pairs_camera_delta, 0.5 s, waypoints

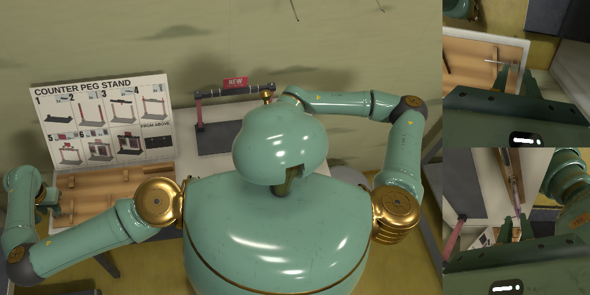R 125 9 1224, -32 63 71, 46 76 -46, 18. L -529 196 1257, 1 51 86, -100 5 -2, 32. Base. Camera 1232, 0 -51 -86

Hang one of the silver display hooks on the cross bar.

R: position x=+0 y=+0 z=+0 | L: position x=+5 y=+4 z=+3 rotation rx=+0.2 ry=-0.3 rz=+0.2 | base forward=+0 left=+0 turn_left=+0.0
